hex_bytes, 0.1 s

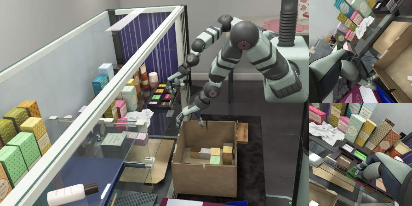R 15 732 1493, -13 94 -31, -94 -2 34, 0, tips 13 33 104, 17 44 106, 3 46 105, -11 39 102. L 76 725 1146, -1 100 0, 97 1 -24, 81, tips 13 10 103, 18 -89 104, 3 -89 105, -11 -90 102. Base. Camera 1093, -5 46 88, 99 11 0

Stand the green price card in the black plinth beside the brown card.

80D8057F8800800800FFF7EA7FC80B8008008007FE80480F800800800800800800800800800000800800800800800800800800800800800800800800800
